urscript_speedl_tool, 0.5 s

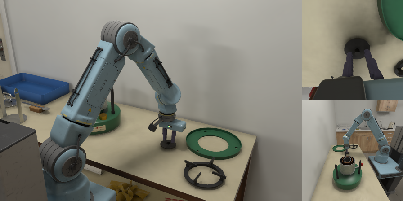R 69 631 1039, 0 100 0, 89 0 -46, 26. Camera 668, 0 41 91, 100 -1 0

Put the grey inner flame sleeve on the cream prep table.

speedl(in_tool([0.006, -0.128, -0.163, 0.00, 0.00, 0.03]), a=5)
rq_move(170)
